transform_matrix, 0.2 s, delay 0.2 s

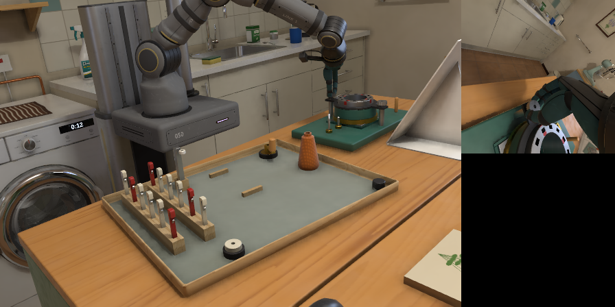R 371 377 959, -3 1 -100, -50 87 2, 19, tips 14 23 105, 18 54 105, 3 53 105. Base. Camera 1102 -629 1264, -72 59 -36, 66 75 -9
matrix: -0.867 -0.497 -0.029 0.371 -0.497 0.868 0.009 0.377 0.021 0.022 -1.000 0.959; gripper: 0.019; thumb: 0.014 0.023 0.105; index: 0.018 0.054 0.105; middle: 0.003 0.053 0.105
base: 0.000 0.000 0.000

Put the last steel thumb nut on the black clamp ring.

matrix: -0.989 0.143 -0.033 0.371 0.143 0.990 0.006 0.377 0.034 0.002 -0.999 0.959; gripper: 0.004; thumb: 0.015 0.034 0.102; index: 0.017 0.047 0.104; middle: 0.004 0.050 0.104
